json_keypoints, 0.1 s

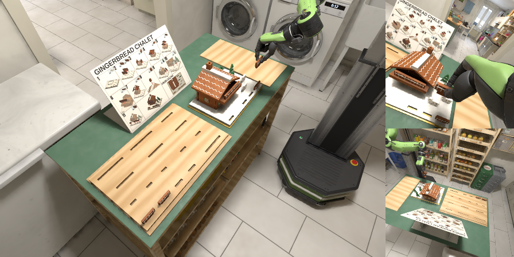R 367 -484 221, 15 -16 -98, -4 -99 15, 0, tips 16 37 124, 16 55 125, 7 45 63, -11 43 55. Base. Camera 1228 -215 836, -51 -36 -78, -57 82 -1
{"arm": {"points": [349.2, -464.9, 337.9, 367.8, -473.9, 219.3, 367.0, -493.6, 222.4], "thumb": [15.5, 36.9, 123.9], "index": [16.3, 55.1, 125.2], "middle": [6.6, 45.3, 62.6], "ring": [-10.8, 43.2, 55.4]}, "base": [0.0, 0.0, 0.000]}

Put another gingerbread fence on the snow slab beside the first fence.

{"arm": {"points": [349.2, -465.2, 334.8, 367.8, -474.2, 216.1, 367.0, -493.9, 219.2], "thumb": [17.1, 45.9, 120.9], "index": [18.2, 46.1, 122.0], "middle": [6.5, 45.2, 63.2], "ring": [-10.8, 43.3, 55.4]}, "base": [-0.1, 0.0, 0.000]}
